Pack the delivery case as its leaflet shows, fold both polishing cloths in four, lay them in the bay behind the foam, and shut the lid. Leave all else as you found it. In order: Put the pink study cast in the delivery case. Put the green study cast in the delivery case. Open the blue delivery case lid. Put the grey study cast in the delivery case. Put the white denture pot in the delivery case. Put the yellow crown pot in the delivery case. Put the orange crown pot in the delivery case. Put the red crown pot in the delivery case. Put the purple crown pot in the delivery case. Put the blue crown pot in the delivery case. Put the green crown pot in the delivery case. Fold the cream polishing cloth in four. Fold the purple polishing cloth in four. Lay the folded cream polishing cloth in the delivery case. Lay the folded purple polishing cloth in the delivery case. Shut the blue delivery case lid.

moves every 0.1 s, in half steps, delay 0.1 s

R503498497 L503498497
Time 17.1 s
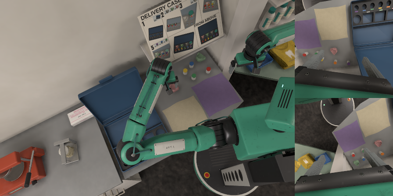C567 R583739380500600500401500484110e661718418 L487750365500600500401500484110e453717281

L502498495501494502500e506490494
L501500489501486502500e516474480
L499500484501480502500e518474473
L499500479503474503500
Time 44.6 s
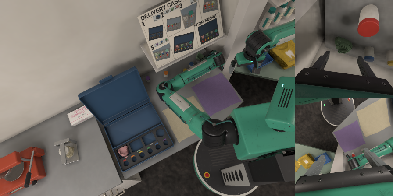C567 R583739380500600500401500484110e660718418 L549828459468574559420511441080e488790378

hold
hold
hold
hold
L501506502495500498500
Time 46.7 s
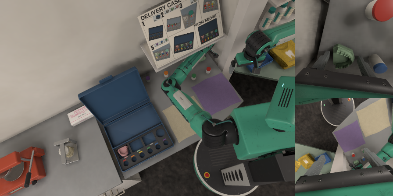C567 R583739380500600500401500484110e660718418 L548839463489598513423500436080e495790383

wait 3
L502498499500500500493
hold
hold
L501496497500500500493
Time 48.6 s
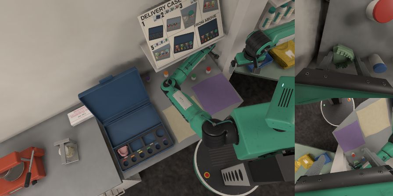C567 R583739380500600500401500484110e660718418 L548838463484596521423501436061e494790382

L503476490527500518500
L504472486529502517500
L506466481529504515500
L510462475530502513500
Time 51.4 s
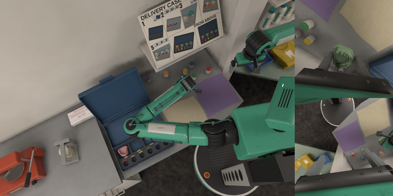C567 R583739380500600500401500484110e661718418 L506812391479594528446512417061e446769318

L428490438495480491500
L430492439493480492500
L434494443493480492500
L432494445493480492500
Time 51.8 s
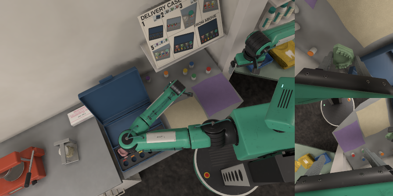C567 R583739379500600500401500484110e661718418 L491811379481596520459511410061e444754295

L432494443493480492500e521440414
L435494440493480492500e525448419
L437494439494480494500e529448426
L440494438494480494500e532450434
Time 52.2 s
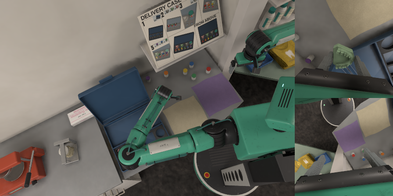C567 R583739380500600500401500484110e661718418 L474811365486598512476508403061e451737271

L442494436494476494500e534456440
L443498433497474497500e535458443
L444504430497474499500
L443506429496472499500
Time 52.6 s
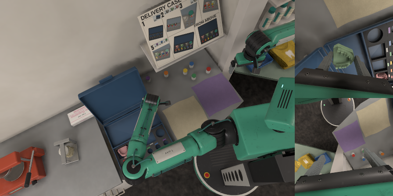C567 R583739380500600500401500484110e661718418 L462811352488599506492505400061e457729260

L447510427496470499500
L451510426497472499500
L455512425497472499500
L457514424496472499500e527486469
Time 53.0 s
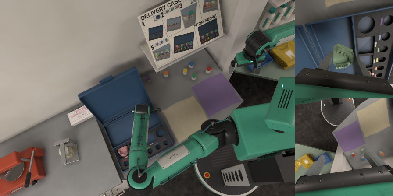C567 R583739380500600500401500484110e661718418 L449813337489599501514503401061e465721251

L463516424496474501500
L468520426497476503500
L472530425496478506500
L477538428494482508500
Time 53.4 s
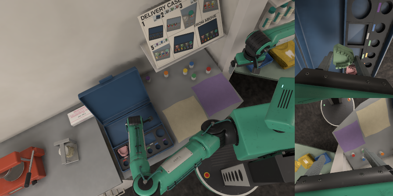C567 R583739380500600500401500484110e661718418 L439819318488599496536501407061e473717243

L484532442496488508500
L490522459498490505500
L497510478e502506495
hold
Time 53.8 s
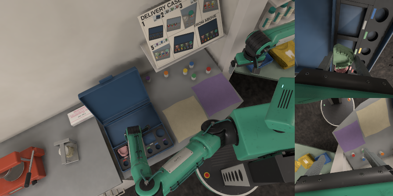C567 R583739380500600500401500484110e661718418 L436825307484598492544500410061e474715242

hold
hold
hold
L502502499500502500500
L503508501500506500500
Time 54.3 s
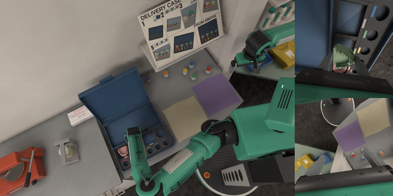C567 R583739380500600500401500484110e661718418 L436826306484598492545500410061e474716242

L503510501500506500500
L502508499502506499500
L502508499
L504508499501504502500
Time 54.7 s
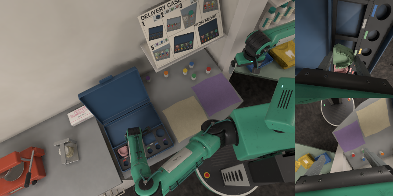C567 R583739380500600500401500484110e661718418 L436829307485599493540500408061e473717243

L504508499501504502500
L502508499
L502508499500502500500
L502508499
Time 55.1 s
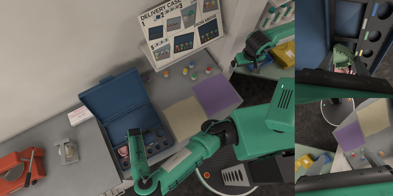C567 R583739380500600500401500484110e661718418 L436831307484598494538500408061e472718244

L501508497
L501508497
L502494499
hold
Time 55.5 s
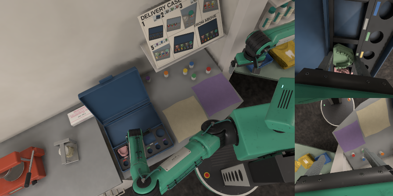C567 R583739380500600500401500484110e661718418 L436833307484598494538500407061e471719244

hold
hold
hold
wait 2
L501500497
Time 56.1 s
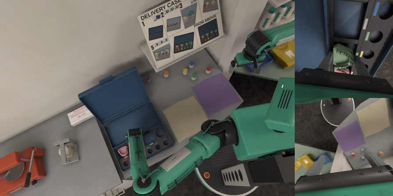C567 R583739380500600500401500484110e661718418 L436832307484598493538500407061e472718244

L501502497
L502504499
L502504499
L501504497500498500500
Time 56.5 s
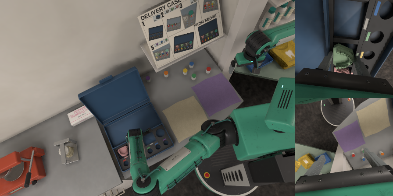C567 R583739380500600500401500484110e661718418 L436833307484598494538500407061e471719244

hold
hold
hold
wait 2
L504498499500500500515
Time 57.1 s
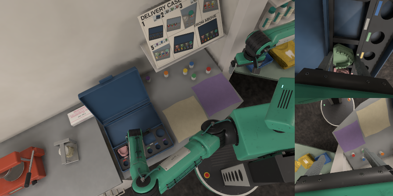C567 R583739380500600500401500484110e661718418 L436834307484598493539500408061e471719245

L503498497500500500505
hold
hold
hold
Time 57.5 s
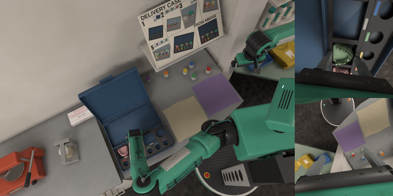C567 R583739380500600500401500484110e661718418 L436834306484598493539500408065e471719245

hold
hold
R503494497 L502494499
R504482499e498484501 L502482499e498486501
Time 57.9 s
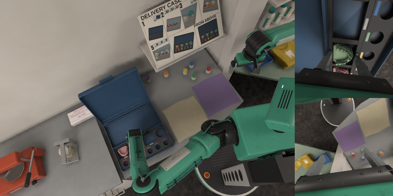C567 R583739380500600500401500484110e661718418 L436834306484598493539500408066e471719245

R504466499e498468501 L502464499e498468501
R504454499e497456499 L502452499e500458500
R503448497e497454497 L504446499e504456499
R503454497e496458499 L501452497e502460499
